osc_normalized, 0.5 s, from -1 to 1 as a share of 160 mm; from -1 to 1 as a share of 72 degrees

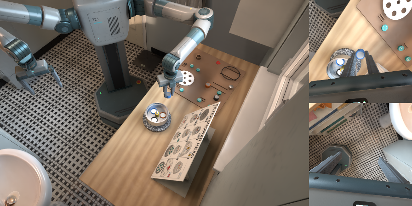R 447 -404 250, 0 0 -100, 0 -100 0, 128. L 623 210 122, -1 0 -100, 6 100 0, 30. Base. Camera 1245 -96 1088, -52 18 -84, 35 94 -1

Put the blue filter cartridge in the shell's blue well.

[0.000, -0.005, -0.002, 0.000, 0.000, 0.000, -1.00, 0.197, -0.521, -0.006, -0.003, 0.000, 0.170, 0.67, 0.000, 0.000, 0.000]
